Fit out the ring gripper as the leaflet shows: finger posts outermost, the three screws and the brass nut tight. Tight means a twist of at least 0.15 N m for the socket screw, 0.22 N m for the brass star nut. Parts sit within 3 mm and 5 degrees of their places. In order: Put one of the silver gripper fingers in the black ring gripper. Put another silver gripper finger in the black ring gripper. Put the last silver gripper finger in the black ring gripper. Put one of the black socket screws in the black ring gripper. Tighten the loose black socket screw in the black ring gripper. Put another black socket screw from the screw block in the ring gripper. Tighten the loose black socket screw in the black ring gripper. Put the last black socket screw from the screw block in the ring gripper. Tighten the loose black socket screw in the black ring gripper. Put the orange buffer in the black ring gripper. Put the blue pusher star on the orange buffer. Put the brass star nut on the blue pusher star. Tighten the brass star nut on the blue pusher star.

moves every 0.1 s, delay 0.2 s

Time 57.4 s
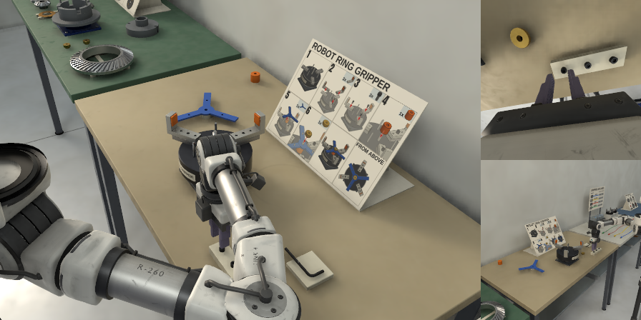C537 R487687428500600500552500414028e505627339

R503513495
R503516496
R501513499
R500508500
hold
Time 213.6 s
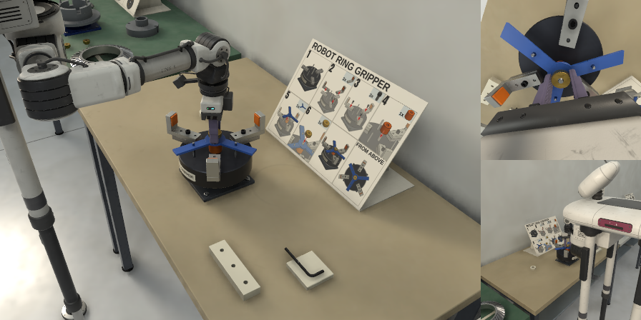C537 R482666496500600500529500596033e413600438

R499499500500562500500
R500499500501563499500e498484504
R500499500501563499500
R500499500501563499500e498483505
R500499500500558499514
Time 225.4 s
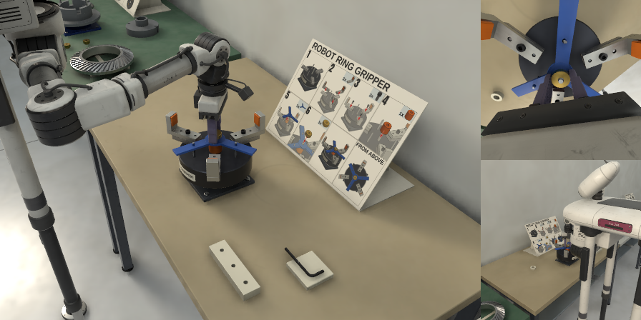C537 R482666497500600500461500408032e414613437

R500499500500562500500e499492500
R500499500501562500500
R500499500501563499500e498493500
R500499499500563499500
R500499499500563500500e499489501
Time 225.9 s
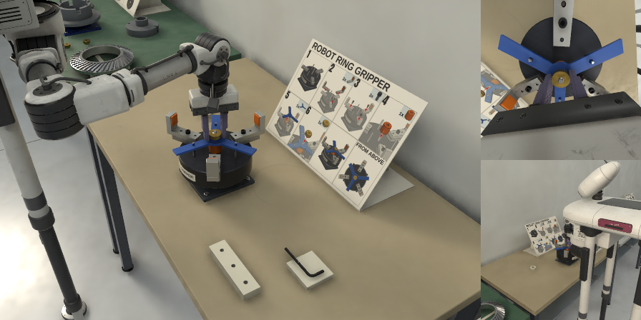C537 R482666497500600500400500495032e414610437

R500499499500563500500
R500499499500562500500e499490501
R500499499500562499500
R500499499500563499500e499488502
R500499500500563500500
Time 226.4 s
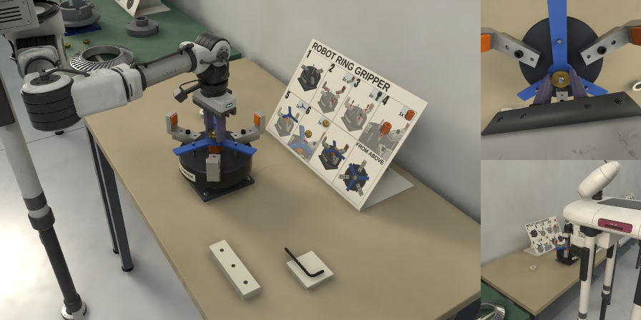C537 R482666497500600500452500588032e413606437

R500499500500563500500e499487502
R500499500500562500500
R500499500500562499500e498486502
R500498500500563499500
R500498500501563499500e497484503
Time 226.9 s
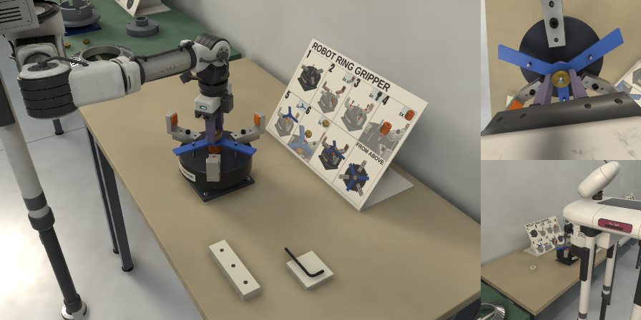C537 R482666496500600500558500581032e413600439

R500498500501562499500
R500498500501562499500e498485504
R500498500500563499500
R500498500500559499515e498485504
R500498500500537499512
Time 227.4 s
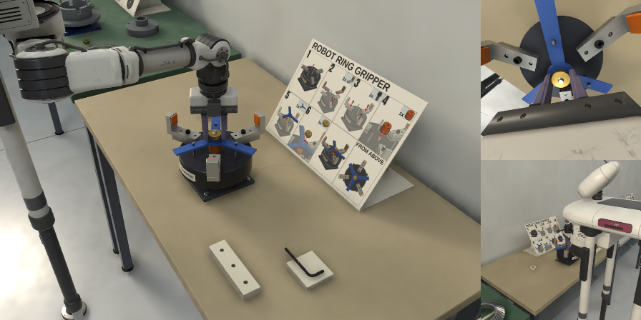C537 R482666496499600500600501494032e412594440

R500498500500514499500
hold
hold
hold
hold
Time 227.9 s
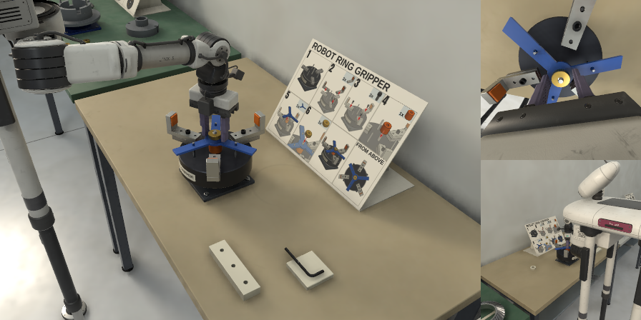C537 R482666496500600500588500452044e412590441

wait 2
R500500500500475500500
R500500500500450500500e501511497
R500500500499439501500
R500500500499439500500e502513497
R500501500500438500500
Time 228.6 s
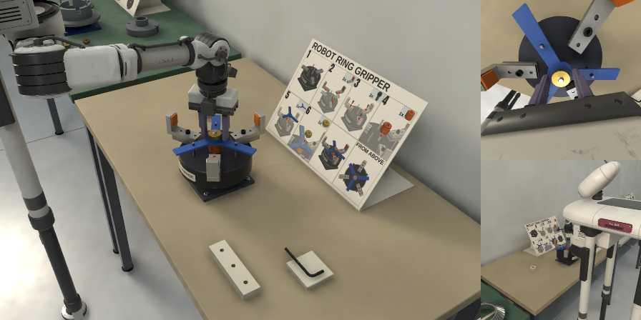C537 R482666496500600500600500495044e412594440

R500500500500438501500e501513497
R500500500499438501500
R500500500499438500500e501510498
R500500500500438500500
R500500500500438501500e501510498
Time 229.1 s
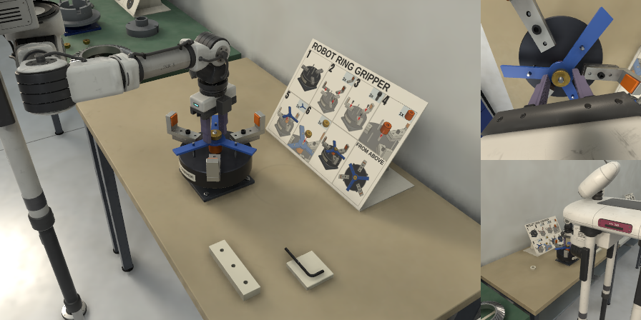C537 R482666496500600500549500587044e413601438

R500501500499438501500
R500500500499438500500e501508499
R500500500500438500500
R500500500500438500500e502508500
R500500500499438500500
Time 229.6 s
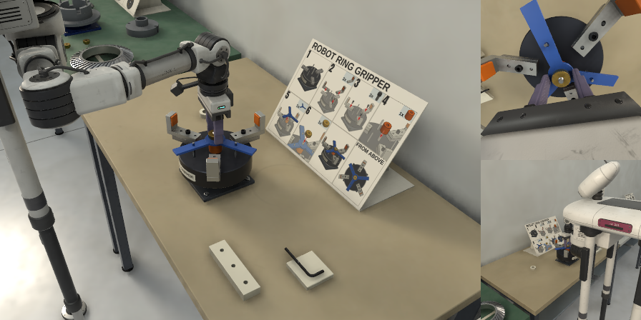C537 R482666496500600500444500583044e413607437

R500500500499438500500e500506499
R500500501500438500500
R500500500500442501460e500506499
R500500500499463500460
R500500500499486500460
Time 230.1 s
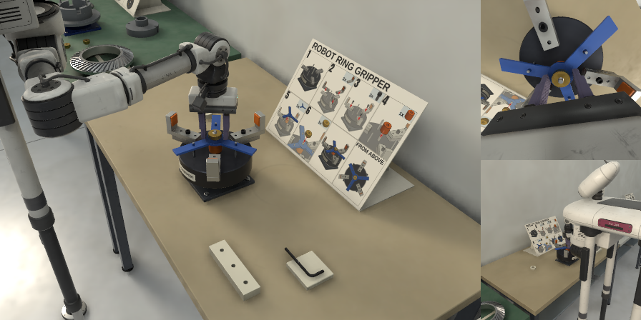C537 R482666497500600500401500486044e413611437

R500500500500498500463
hold
hold
R500500500500504500500
R500500500500523500500
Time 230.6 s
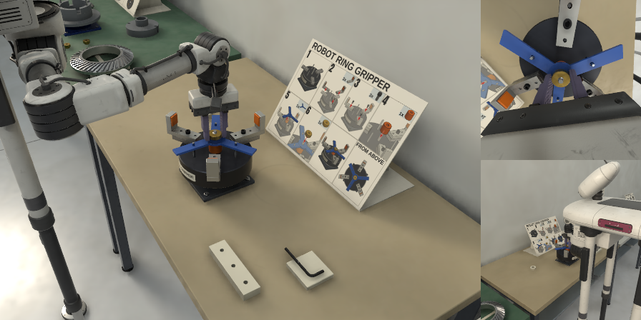C537 R482666496500600500406500465033e414611437

R500500500500543500500e499493500
R500500500500554500500
R500500500501557500500e498492500
R500500500501557499500
R500500500500557499500e499492501
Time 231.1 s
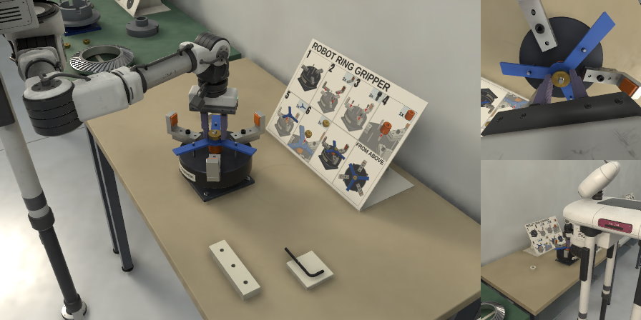C537 R482666496500600500406500535033e413608437

R500500500500557500500
R500500500500557499500e500490502
R500500500500557499500
R500500500500557499500e498489501
R500500500500557500500
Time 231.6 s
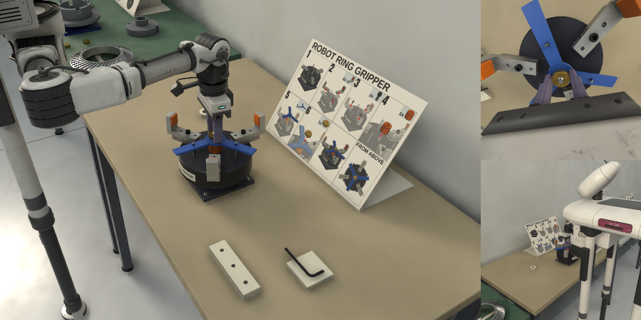C537 R482666496500600500471500596033e413605438

R500499500500557500500e499488502
R500499500500558499500
R500499500500558499500e498487502
R500500500501558500500
R500500500501559500500e498485503
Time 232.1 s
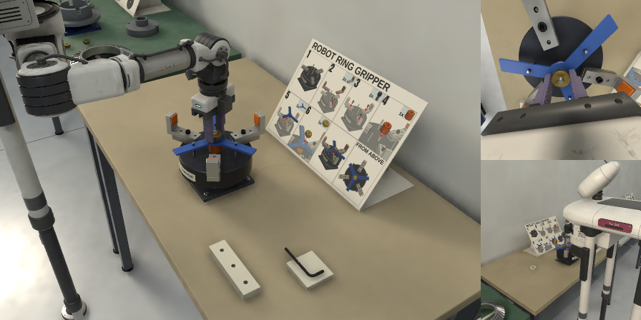C537 R482666497500600500572500569033e413599439

R500500500500558499500
R500499500500558499500
R500499500501559499500e498487504
R500500500501554499500
R500500500500536499500
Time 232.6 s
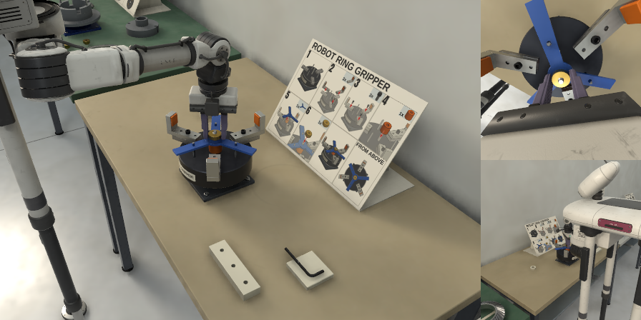C537 R482666497499600500599501483033e413594440

R500500500500515499500
hold
hold
R500500500500500500514
R500500500500500500510
hold
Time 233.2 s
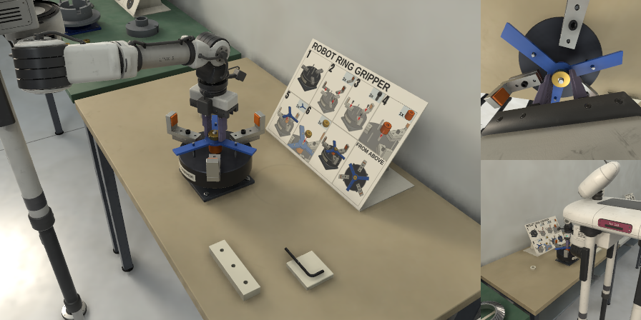C537 R482666497500600500583500445032e412590441

hold
hold
hold
R500494500
R500485500
R497474501e493485503
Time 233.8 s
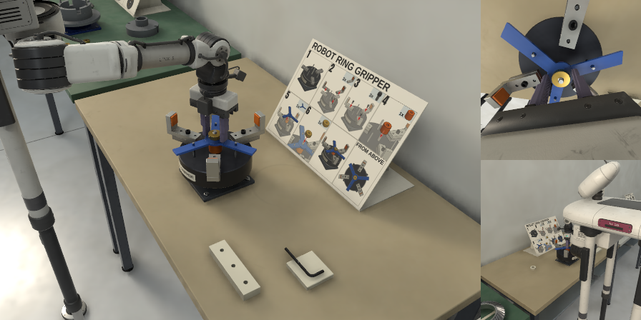C537 R482665497500600500583500445042e412590441

R492464502500499500500e490490500
R487457503500499500528e488496497
R484454504e487496496
R482456504e490500496
R481459504e491499497
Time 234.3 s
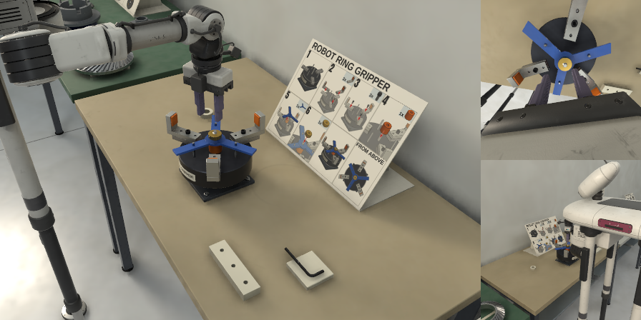C537 R478647497501600500584500445042e407586441

R483469504e492498498
R487480503e495499499
R491491502500501501500e498502499
R496497501e500503499
hold
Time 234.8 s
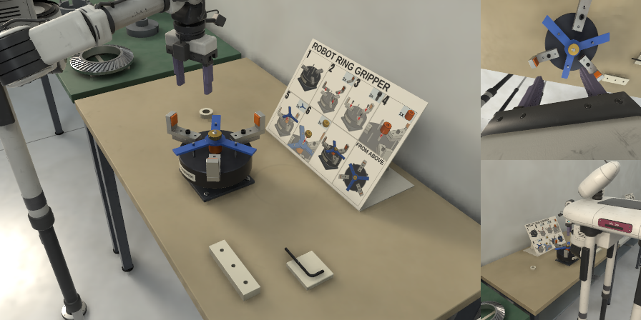C537 R470632499500600500583500445070e403586439

R500500500
hold
hold
hold
hold
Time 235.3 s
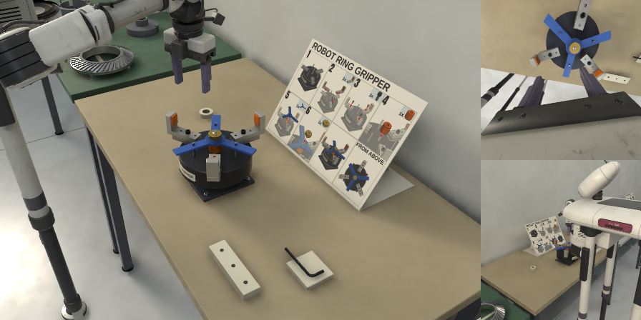C537 R470632499500600500583500445070e403586439

hold
hold
hold
hold
hold
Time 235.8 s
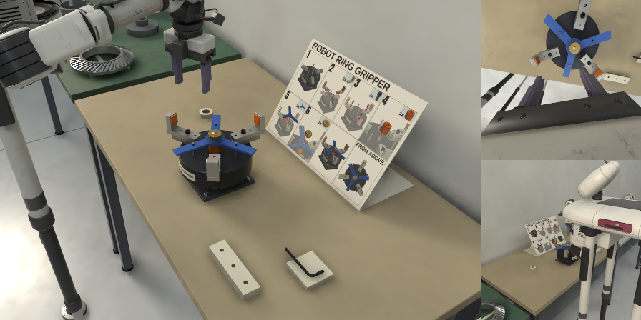C537 R470632499500600500583500445070e403586439

done
